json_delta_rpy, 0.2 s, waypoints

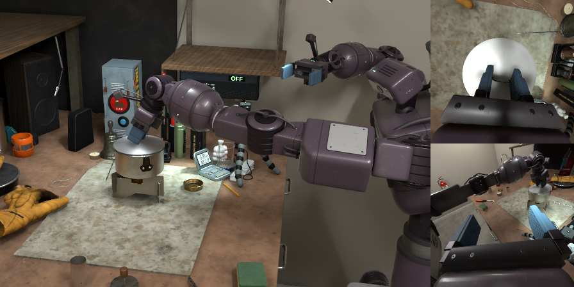R 449 -215 355, 54 84 -7, 84 -54 -1, 94. L 908 18 202, 44 -4 -90, -7 -100 1, 33. Camera 456 1492 805, 13 -92 -38, -99 -16 3

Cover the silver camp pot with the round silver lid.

{"right": {"position": {"x": 0.2, "y": 0.1, "z": 0.1}}, "left": {"position": {"x": 0.1, "y": 0.1, "z": -1.0}, "rotation": {"roll": 0.3, "pitch": 0.2, "yaw": 0.0}, "grip": 0.66}}
